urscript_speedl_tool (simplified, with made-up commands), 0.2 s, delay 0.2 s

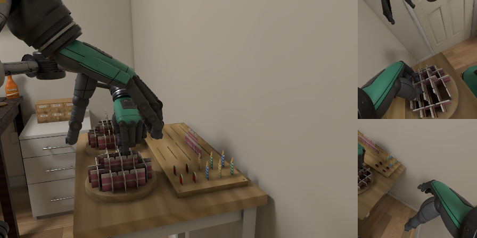R -98 141 417, 0 100 0, 95 0 30, 96, tips 15 -12 123, 21 106 124, 4 106 125, -13 107 122, -28 104 102. L -141 285 684, -6 99 -12, -43 9 90, 5, tips 15 -33 124, 15 -61 125, 6 -44 69, -10 -42 61, -21 -39 56. Base. Camera 355, 0 28 96, 100 1 0

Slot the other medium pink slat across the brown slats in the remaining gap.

right: speedl(in_tool([0.000, 0.000, 0.000, 0.00, 0.00, 0.00]), a=5)
right: rq_move(0)
right: set_thumb([0.000, 0.000, 0.000])
right: set_index([0.000, 0.000, 0.000])
right: set_middle([0.000, 0.000, 0.000])
right: set_ring([0.000, 0.000, 0.000])
right: set_little([0.000, 0.000, 0.000])
left: speedl(in_tool([-0.038, 0.010, -0.130, 0.02, -0.07, -0.30]), a=5)
left: rq_move(246)
left: set_thumb([0.000, 0.000, 0.000])
left: set_index([0.000, 0.000, 0.000])
left: set_middle([0.000, 0.000, 0.000])
left: set_ring([0.000, 0.000, 0.007])
left: set_little([-0.001, 0.001, 0.005])
set_base([0.000, 0.000, 0.00])
